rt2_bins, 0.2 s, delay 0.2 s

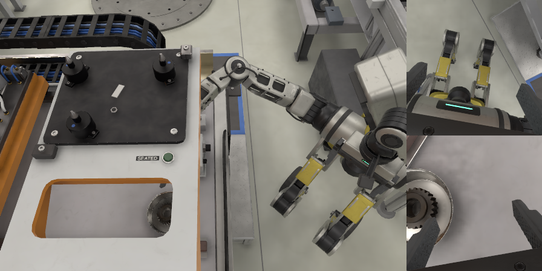R 576 -472 111, 51 -3 -86, -4 -100 1, 90. L 280 -2 370, 0 0 -100, 0 -100 0, 110. Camera 718 -33 1034, -34 -40 -85, -71 70 -4

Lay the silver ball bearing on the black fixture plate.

0 109 97 129 129 132 127 47 128 128 128 128 128 128 0
